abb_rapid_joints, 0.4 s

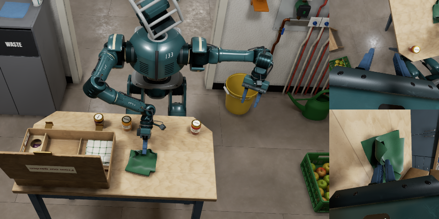R joints 100 12 -127 114 39 -75 35, 480 -45 32, 72 -5 -69, 69 -4 72, 8. L joints 105 91 -69 107 104 -102 -5, 369 441 301, 34 -16 -93, -43 -90 0, 50. Torso joints 375. Base. Camera 1552 27 1586, -66 1 -75, -2 100 3
T_ROB_R: MoveAbsJ [100.3,12.0,-126.9,114.0,38.6,-74.6,35.1], vmax, fine, tool0;
T_ROB_R: g_MoveTo 7.7;
T_ROB_L: MoveAbsJ [105.1,91.1,-68.8,107.4,104.0,-102.3,-4.6], vmax, fine, tool0;
T_ROB_L: g_MoveTo 49.9;
Set_torso [374.9];
Set_base [0.0,0.0,0.0];

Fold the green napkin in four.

T_ROB_R: MoveAbsJ [100.2,12.2,-127.2,114.6,37.3,-75.2,35.9], vmax, fine, tool0;
T_ROB_R: g_MoveTo 15.1;
Set_base [0.0,-0.2,0.0];
